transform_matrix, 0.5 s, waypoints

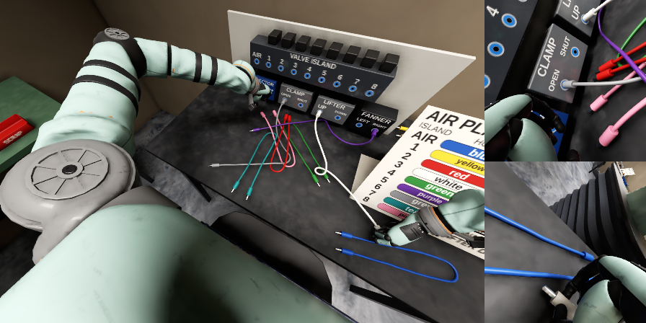R 331 -255 11, 20 18 -96, -86 50 -9, 2, tips 15 29 90, 15 48 92, 5 38 53. L 594 258 67, 17 21 -96, -88 47 -5, 14, tips 14 -20 90, 14 -59 91, 6 -36 62. Base. Head 30 56. Camera 102 35 534, 40 28 -87, 50 -87 -5
right matrix: -0.462 -0.864 0.203 0.331 -0.850 0.496 0.175 -0.255 -0.252 -0.091 -0.963 0.011; gripper: 0.002; thumb: 0.015 0.029 0.090; index: 0.015 0.048 0.092; middle: 0.005 0.038 0.053
left matrix: -0.443 -0.881 0.167 0.594 -0.858 0.470 0.206 0.258 -0.260 -0.052 -0.964 0.067; gripper: 0.014; thumb: 0.014 -0.020 0.090; index: 0.014 -0.059 0.091; middle: 0.006 -0.036 0.062
base: 0.000 0.000 0.000
head: 0.522 0.977

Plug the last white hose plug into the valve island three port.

right matrix: -0.462 -0.864 0.203 0.331 -0.850 0.496 0.176 -0.255 -0.253 -0.091 -0.963 0.011; gripper: 0.000; thumb: 0.017 0.044 0.081; index: 0.018 0.033 0.082
left matrix: -0.553 -0.810 0.196 0.599 -0.792 0.584 0.179 0.244 -0.260 -0.056 -0.964 0.012; gripper: 0.013; thumb: 0.014 -0.022 0.090; index: 0.014 -0.057 0.091; middle: 0.006 -0.036 0.063
